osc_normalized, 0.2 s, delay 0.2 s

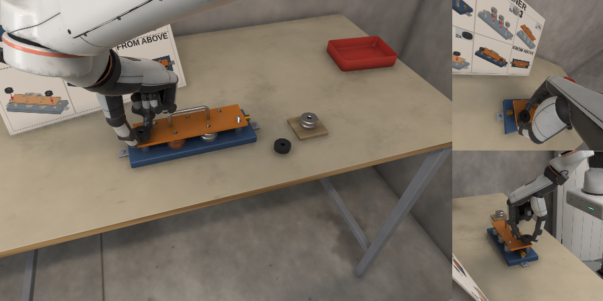R 641 340 78, 0 0 -100, 74 -67 0, 17, tips 22 39 177, 21 91 179, 9 64 88, -14 61 80, -31 59 72. Camera 139 359 507, 65 -25 -72, -36 -93 0

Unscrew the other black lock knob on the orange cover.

[0.003, 0.003, -0.010, -0.010, 0.009, -0.151, 0.97, 0.000, 0.000, 0.000, 0.000, 0.000, 0.000, 0.000, 0.000, 0.000, 0.000, 0.000, 0.000, 0.000, 0.000, 0.000]
